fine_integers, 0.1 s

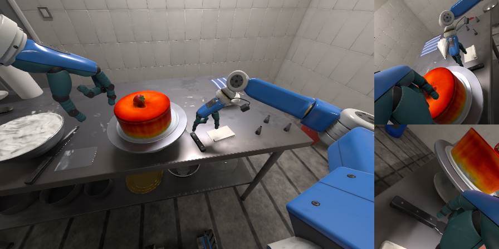R 532 -178 890, 0 0 -100, 6 100 0, 59, tips 15 -4 125, 16 97 126, 6 43 74. L 417 130 1122, 0 0 -100, -69 72 -1, 35, tips 15 -12 124, 15 -81 125, 7 -44 74. Base. Camera 135 -17 1299, 72 -15 -68, -20 -98 0
53172,-17832,88963,910,31367,-24,5894,1534,-383,12487,1553,9686,12584,614,4336,7419,41729,12984,112194,-11749,29110,-72,3514,1491,-1246,12448,1501,-8135,12543,652,-4386,7376,0,0,0

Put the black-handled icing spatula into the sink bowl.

51427,-16229,87596,1134,31373,-20,4532,1535,583,12071,1553,8632,11914,630,4331,7494,41718,12995,112198,-11748,29108,-75,3552,1481,-1256,12448,1536,-8206,12541,654,-4379,7324,-2,-8,-1
